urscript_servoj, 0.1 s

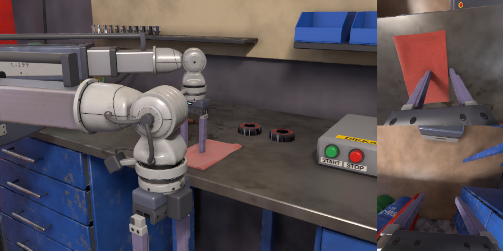R joints -17 153 157 0 -90 17, 730 36 915, 0 0 -100, 0 100 0, 80. L joints 37 51 76 0 -91 53, 467 489 915, -1 -1 -100, -100 0 1, 48. Torso joints 664. Camera 1035 -325 1279, -56 78 -29, 81 58 -1
servoj([-0.2937, 0.153, 0.157, -0.0001, -1.5711, 0.2930]) # right
rq_move(0) # right
servoj([0.6508, 0.051, 0.076, -0.0029, -1.5830, 0.9196]) # left
rq_move(103) # left
set_torso([0.664])

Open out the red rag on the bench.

servoj([0.6473, 0.052, 0.077, -0.0073, -1.5884, 0.9231]) # left
rq_move(113) # left
